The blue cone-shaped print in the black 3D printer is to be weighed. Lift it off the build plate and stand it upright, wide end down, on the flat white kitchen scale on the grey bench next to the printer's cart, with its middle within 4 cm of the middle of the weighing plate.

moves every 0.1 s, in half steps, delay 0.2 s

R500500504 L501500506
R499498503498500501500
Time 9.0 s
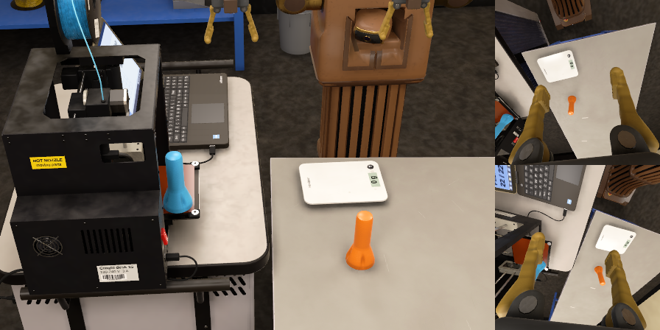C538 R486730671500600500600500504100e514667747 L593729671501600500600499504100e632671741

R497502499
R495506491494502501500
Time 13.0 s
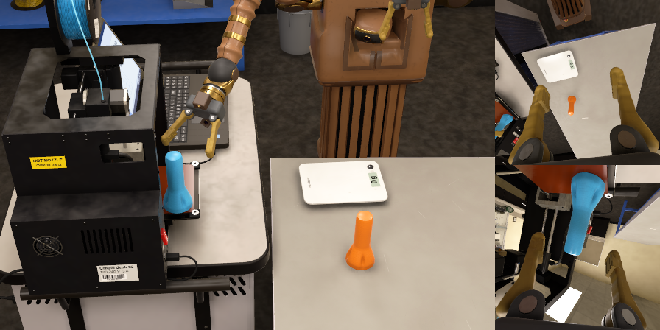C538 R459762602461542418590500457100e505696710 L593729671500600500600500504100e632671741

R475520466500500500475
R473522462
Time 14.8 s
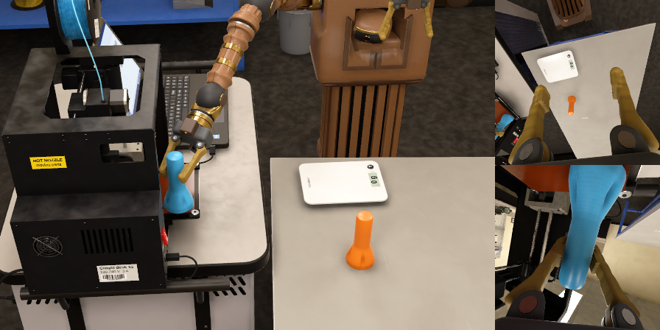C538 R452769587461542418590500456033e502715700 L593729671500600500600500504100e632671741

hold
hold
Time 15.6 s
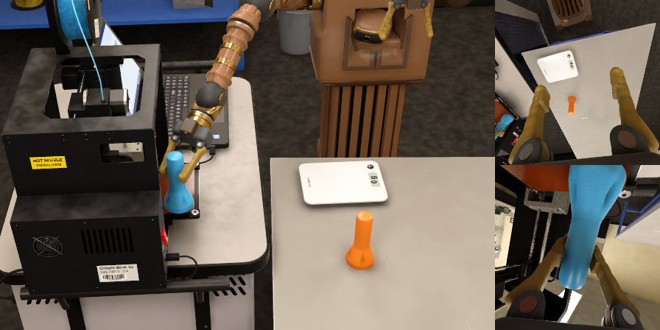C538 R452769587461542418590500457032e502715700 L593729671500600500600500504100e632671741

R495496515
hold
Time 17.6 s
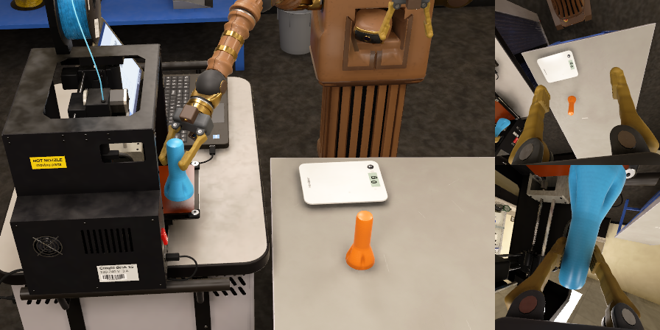C538 R452761588461542418590500457032e503709702 L593729671500600500600499504100e632671741

hold
R501496513
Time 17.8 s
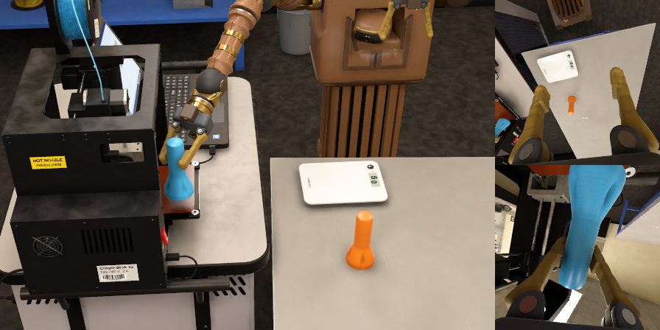C538 R452761588461542418590500457032e503709702 L593729671500600500600499504100e632671741

R506496515
R514496520500500500500
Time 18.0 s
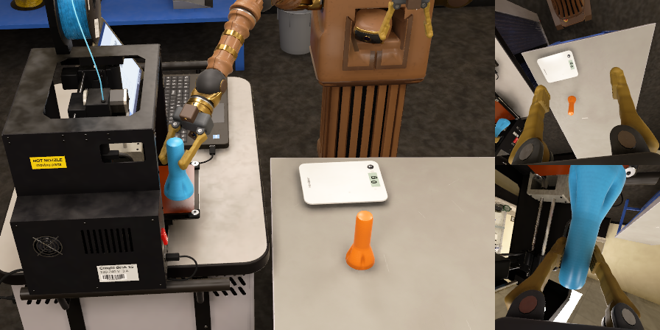C538 R452761588461542418590500457032e503709702 L593729671500600500600499504100e632671741

R522496522500498500500
R534494527500496500500
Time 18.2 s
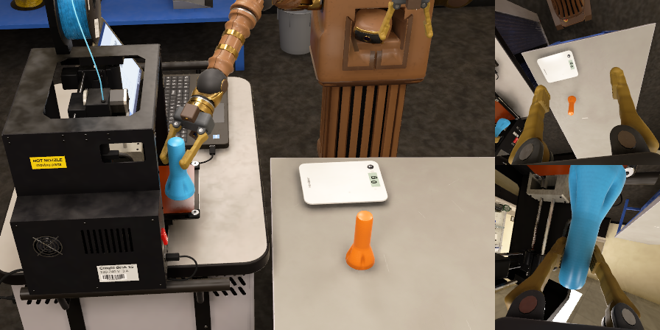C538 R453761588461542418590500457032e503708702 L593729671501600500600499504100e632671741

R543494530500494500500
R555494535500494500500
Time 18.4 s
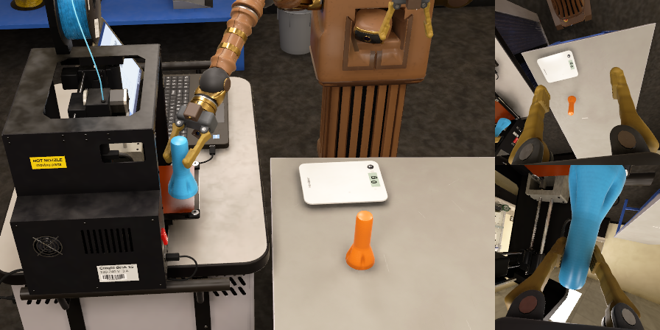C538 R455760589462542418591500458032e504707703 L593729671500600500600499504100e632671741

R565496536500492500500
R574496540500492500500
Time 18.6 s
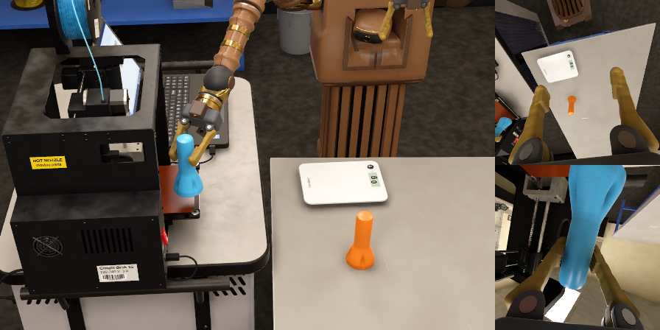C538 R459760591463542417591500459032e505704704 L593729671501600500600499504100e632671741

R581498543500490500500
R588496548500490500500
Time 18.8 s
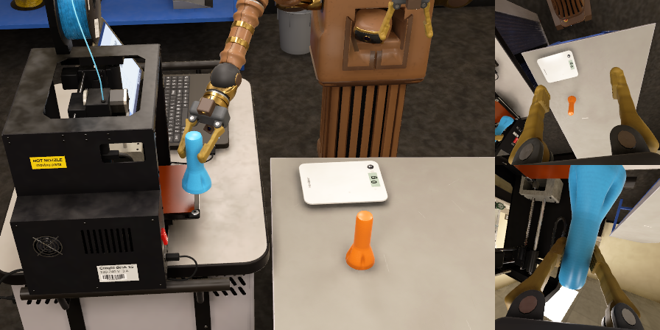C538 R464760594465542416592500461032e507700706 L593729671501600500600499504100e632671741

R592498551500488500500
R597498552500488500500
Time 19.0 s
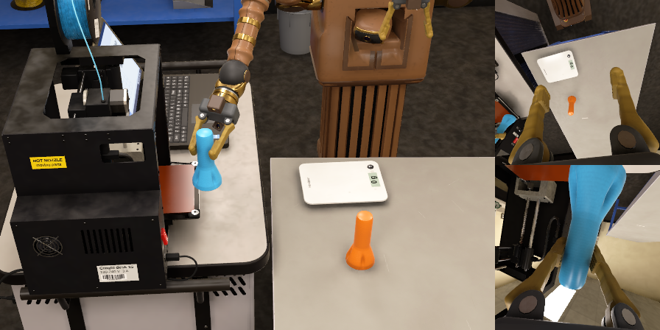C538 R471760596467542416593500463032e509696708 L593729671501600500600499504100e632671741

R600500553500488500500
R605502557500488500500
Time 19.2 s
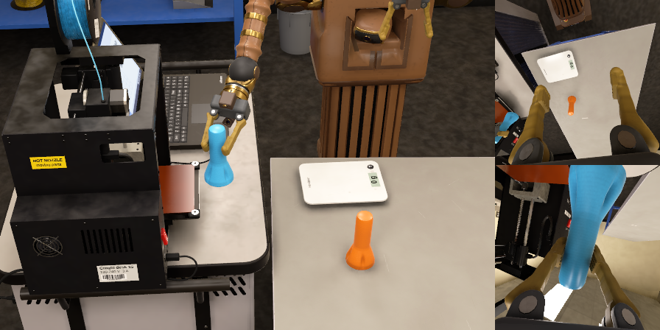C538 R478760600469542415594500466032e511692710 L593729671501600500600499504100e632671741

R607504560500486500500
R613506566500486500500
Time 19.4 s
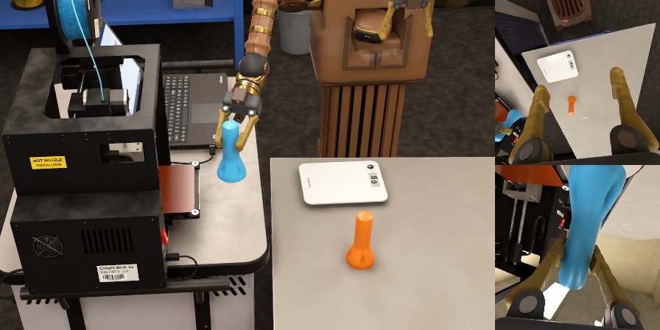C538 R486760604472542414595500469032e514689713 L593729671501600500600499504100e632671741

R616508569500486500500
R617512571500486500500
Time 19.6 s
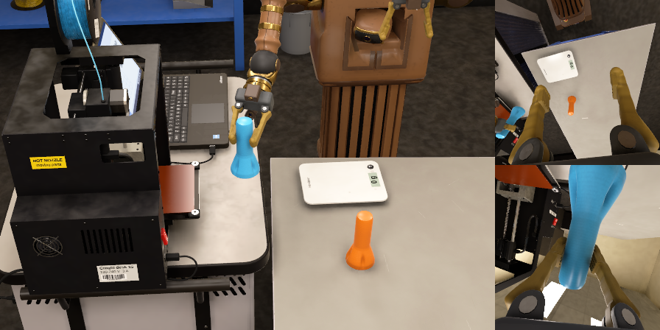C538 R494761608475542413596500473032e518685715 L593729671501600500600499504100e632671741

R619518570500486500500e555498498
R618520568500484500500
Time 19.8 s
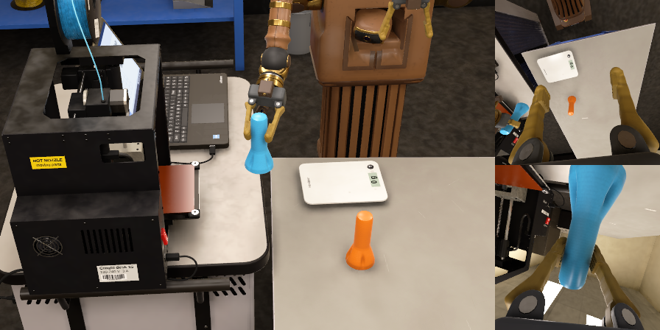C538 R503761613479542412597500476032e522682717 L593729671501600500600499504100e632671741

R617524566500484500500
R613528564500484500500
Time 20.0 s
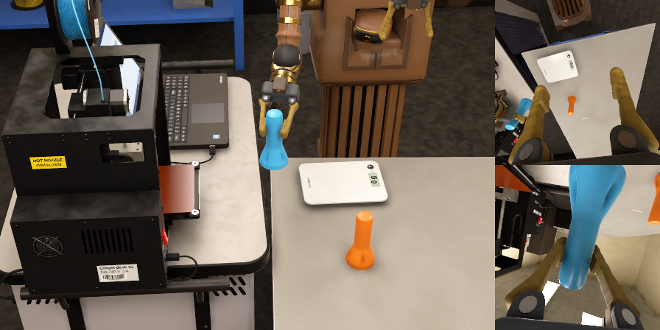C538 R512763618482542411598500480032e526680719 L593729671501600500600499504100e632671741

R612532562500486500500
R608538562500486500500
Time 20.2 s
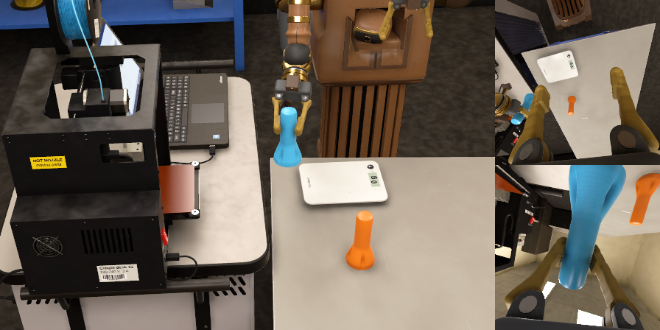C538 R521765623486542410599500484032e529679721 L593729671501600500600499504100e632671741

R603542562500486500500
R597546559500488500500
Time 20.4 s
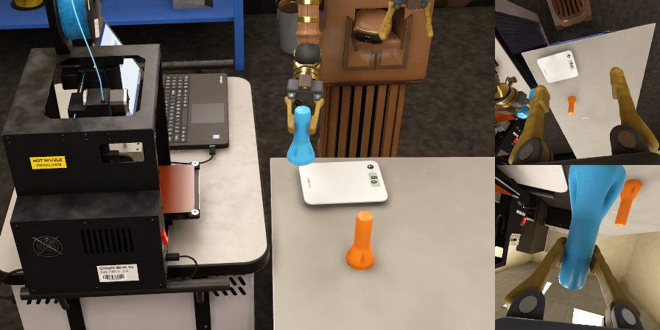C538 R530767627489542410599500488032e534679721 L593729671501600500600499504100e632671741

R590550556500488500500
R582554549502488499500
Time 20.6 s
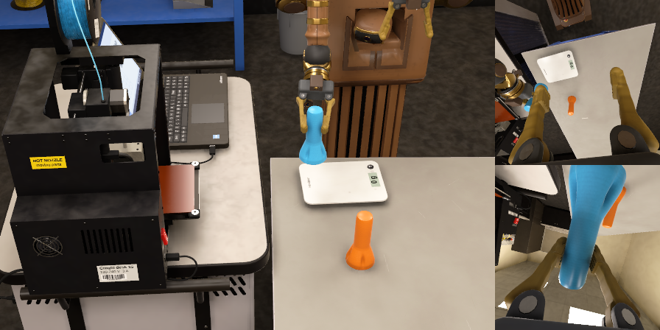C538 R537771632492542409600500491032e539679721 L593729671501600500600499504100e632671741

R573558546502488499500e528550453
R561560537500490500500e508556442
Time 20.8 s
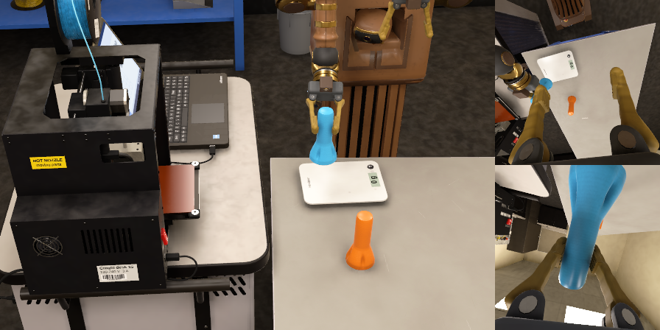C538 R544775636495542409600500494032e544681721 L593729671501600500600499504100e632671741

R549564532500490500500
R537564525500492500500
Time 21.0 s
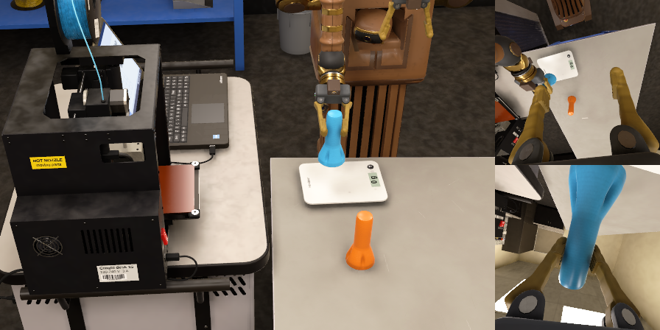C538 R550779639497542409600500497032e547683719 L593729671501600500600499504100e632671741

R527560519500492500500
R518554515500492500500
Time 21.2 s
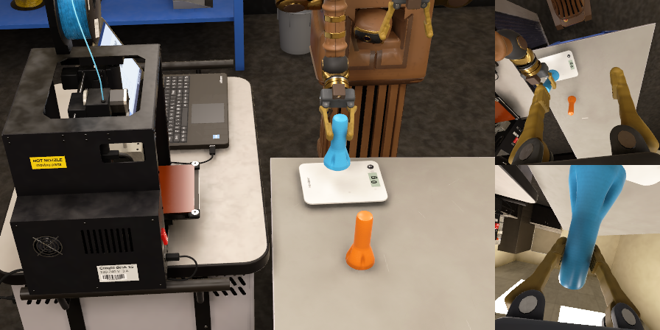C538 R554784641500542409600500500032e547686716 L593729671501600500600499504100e632671741

R509546511
R504534507
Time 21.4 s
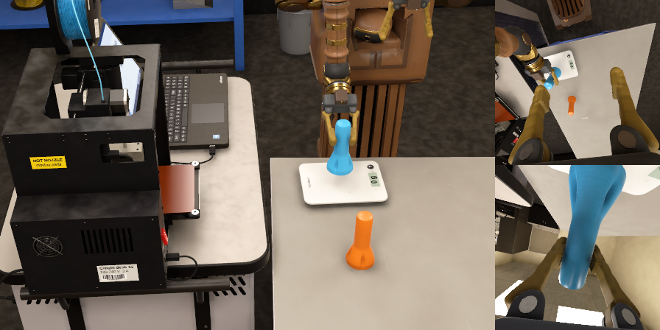C538 R556789642501542409600500502032e548690712 L593729671500600500600499504100e632671741

R500524504500498500500
R502512503
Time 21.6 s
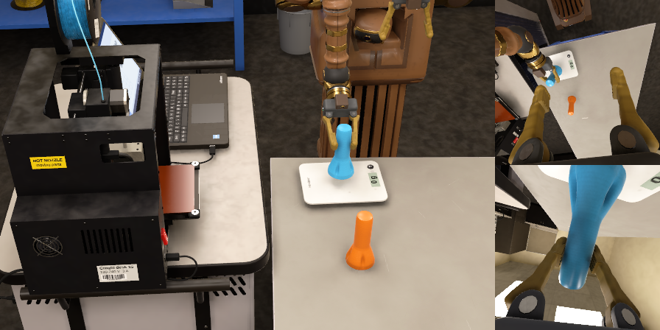C538 R556793643503542409600500503032e549693709 L593729671500600500600500504100e632671741

hold
hold
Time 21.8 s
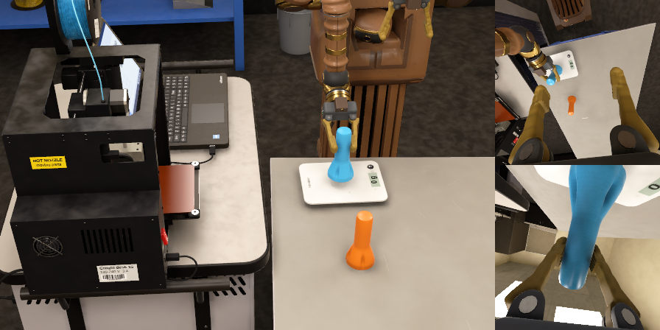C538 R557794643503542409600500504032e549696708 L593729671500600500600500504100e632671741

hold
R500506504
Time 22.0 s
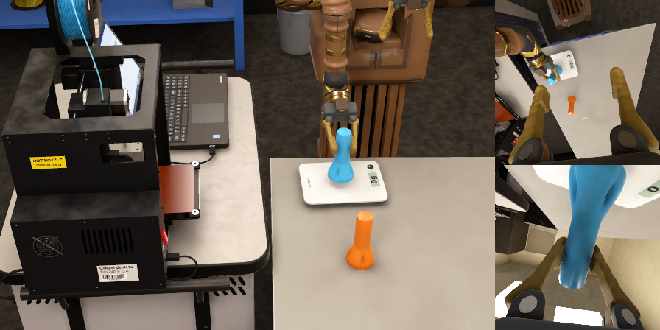C538 R557795643503542409600500504032e549696707 L593729671500600500600500504100e632671741

R500514504
R499520503
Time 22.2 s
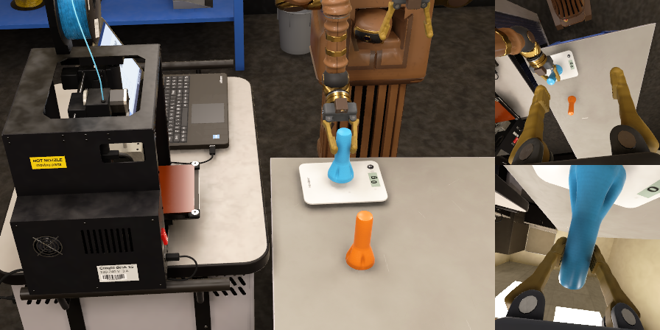C538 R557795643504542409600500504032e549696707 L593729671500600500600500504100e632671741

R499522503
R499518503
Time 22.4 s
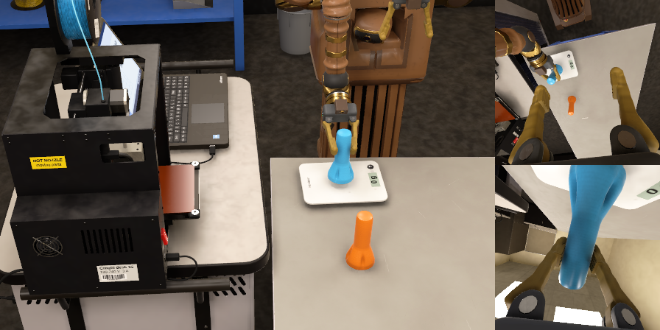C538 R557796643504542409600500504032e549697707 L593729671500600500600500504100e632671741

R499514503
R499510503
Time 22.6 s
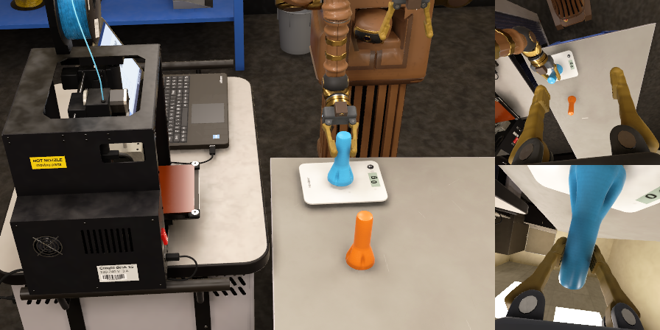C538 R557798643504542409600500504032e549699706 L593729671500600500600500504100e632671741

R499508503
hold
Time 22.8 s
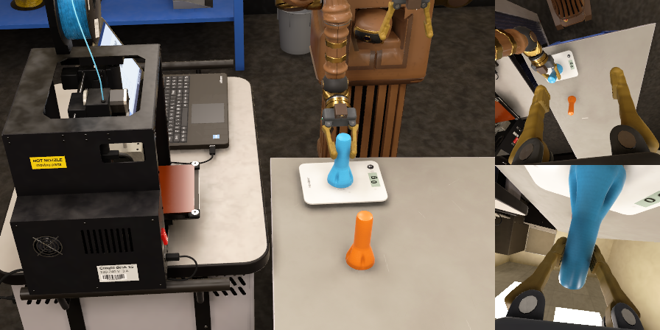C538 R557799643504542409600500504032e549700705 L593729671500600500600500504100e632671741

hold
R500500504
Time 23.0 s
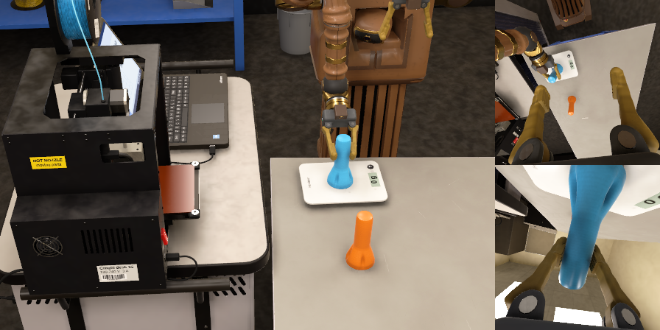C538 R557800643504542409600500504032e549701704 L593729671500600500600500504100e632671741

hold
hold
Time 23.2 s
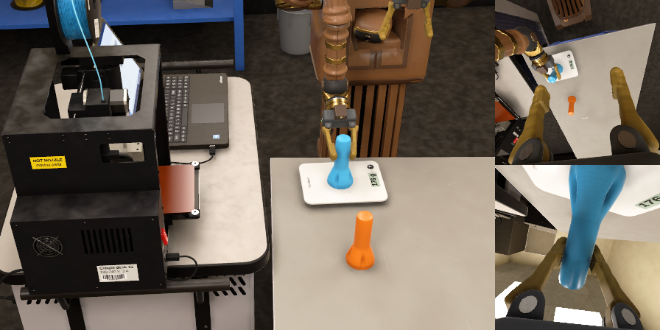C538 R557800643504542409600500504032e549701704 L593729671500600500600500504100e632671741

R500500504500500500540
R500500504500500500540
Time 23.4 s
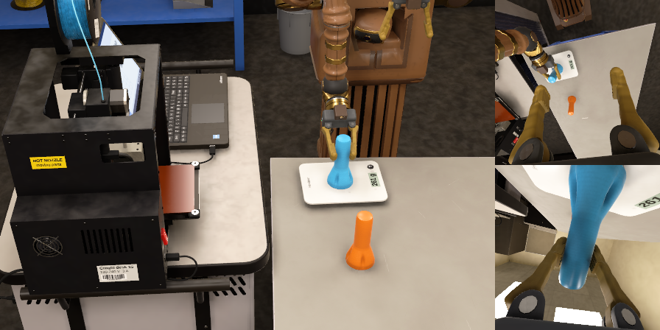C538 R557800643504542409600500504032e549701704 L593729671500600500600500504100e632671741

R499500503500500500540
R499498503500500500536
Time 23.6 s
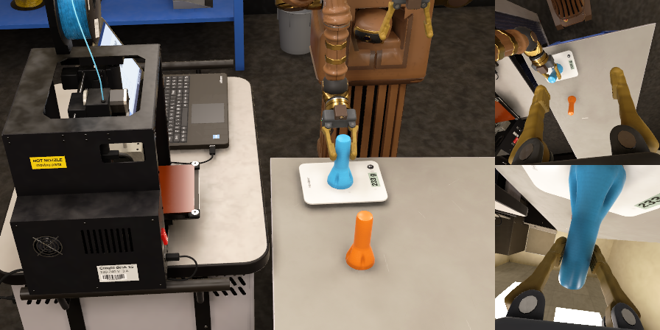C538 R557800643504542409600500504041e549701704 L593729671500600500600500504100e632671741

hold
hold
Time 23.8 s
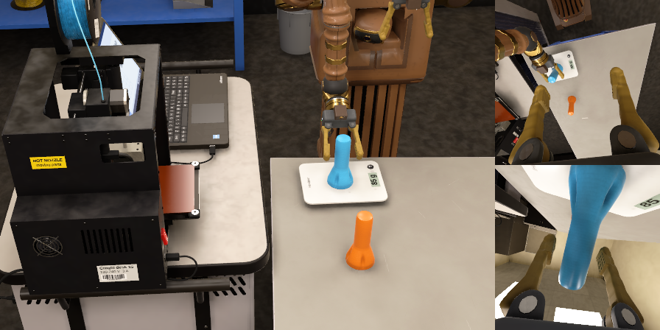C538 R557800643504542409600500504080e549701704 L593729671500600500600500504100e632671741

R500494504500500500515
R501488509
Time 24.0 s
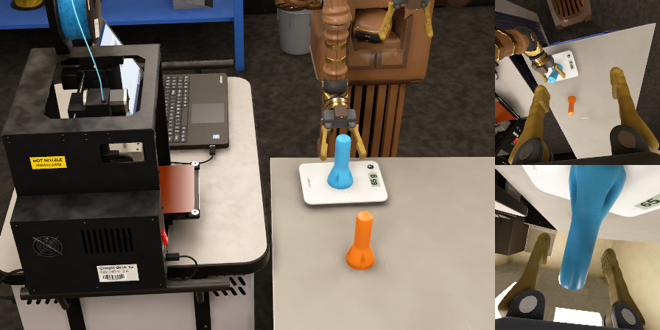C538 R556800643504542409600500504086e549701704 L593729671500600500600500504100e632671741

R501474513
R499458519
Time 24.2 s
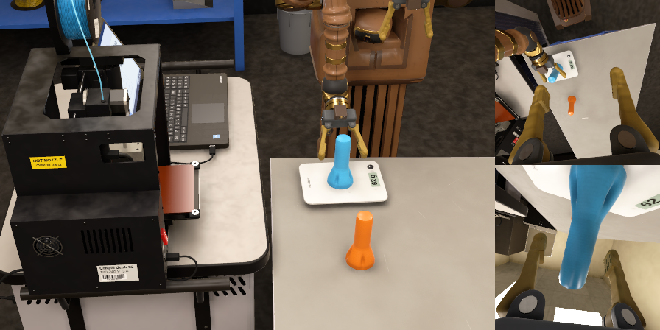C538 R556800643504542409600500504100e549701704 L593729671500600500600500504100e632671741

R501440525
R500426532
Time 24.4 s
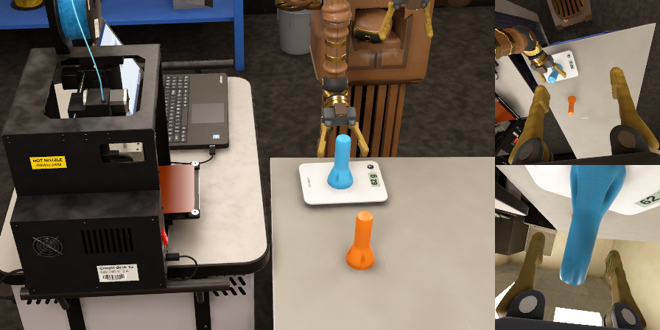C538 R556798643504542409600500504100e549700705 L593729671500600500600500504100e632671741

R499414538
R496406541
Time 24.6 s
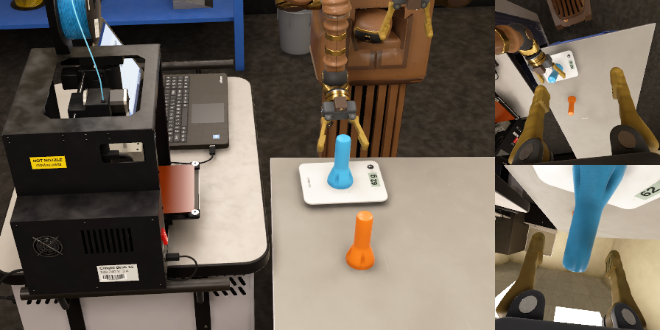C538 R556794645504542410600500504100e549696708 L593729671500600500600500504100e632671741

R497402543
R499404542
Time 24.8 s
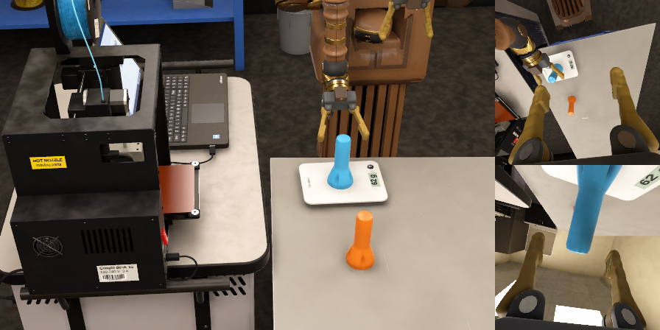C538 R556787648504542410600500504100e548690712 L593729671500600500600500504100e632671741

R502410538
R501418534
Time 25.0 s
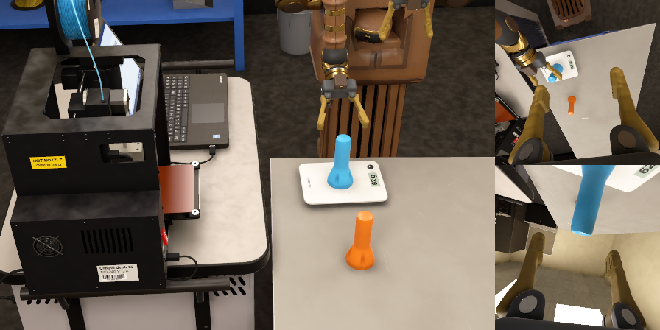C538 R556779651504542410600500504100e547683718 L593729671500600500600499504100e632671741

R500432528
R500446521
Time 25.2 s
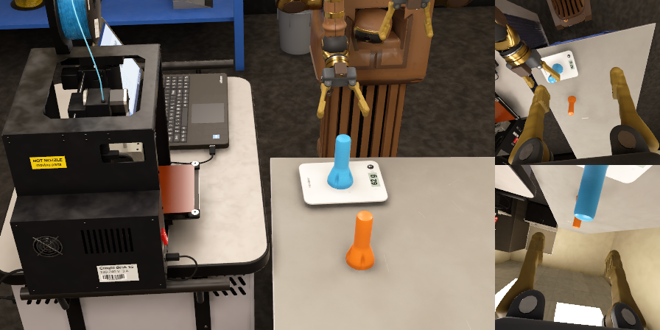C538 R556773654504542409600500504100e546677726 L593729671500600500600500504100e632671741

R499464514
hold
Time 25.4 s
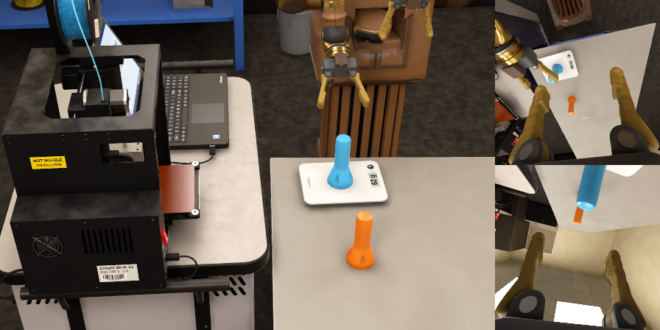C538 R556767656504542410600500504100e545673732 L593729671500600500600500504100e632671741

hold
hold
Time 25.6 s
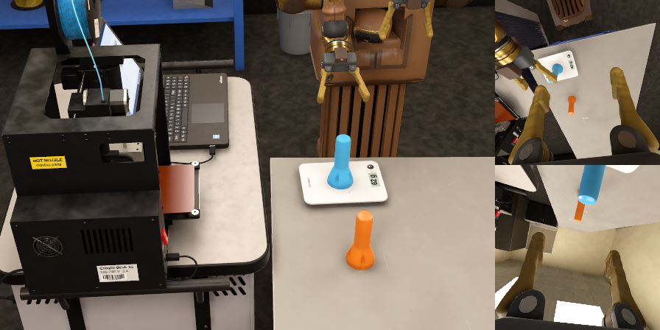C538 R556765656504542409600500504100e545671736 L593729671500600500600500504100e632671741

R500498504
hold
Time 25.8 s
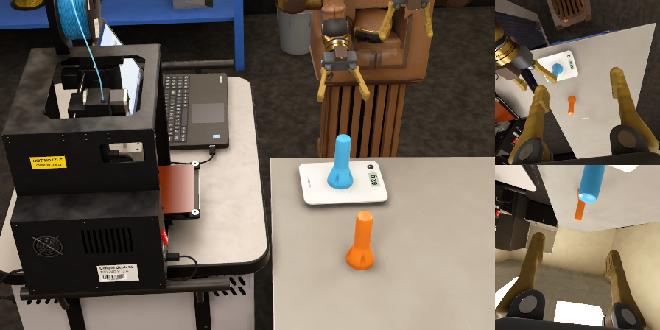C538 R556764656504542409600500504100e544670737 L593729671500600500600499504100e632671741

hold
hold
